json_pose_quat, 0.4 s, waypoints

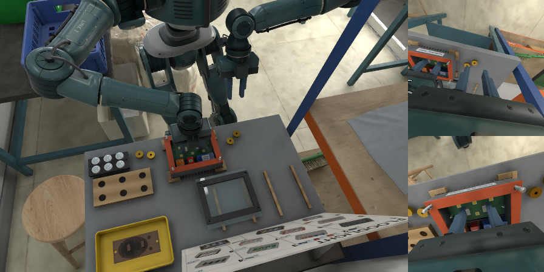R 419 -177 31, 0 1 -100, 21 98 1, 43. L 361 2 137, 29 -8 -96, 22 97 -1, 28. Base. Camera 759 -321 738, -44 24 -86, 44 90 3
{"right": {"position": [0.419, -0.177, 0.031], "rotation": [0.001, -0.104, -0.995, -0.004], "gripper": 0.043}, "left": {"position": [0.361, 0.002, 0.137], "rotation": [0.148, 0.110, 0.983, -0.022], "gripper": 0.028}, "base": [0.000, 0.000, 0.000]}

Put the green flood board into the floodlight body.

{"right": {"position": [0.419, -0.177, 0.030], "gripper": 0.057}}
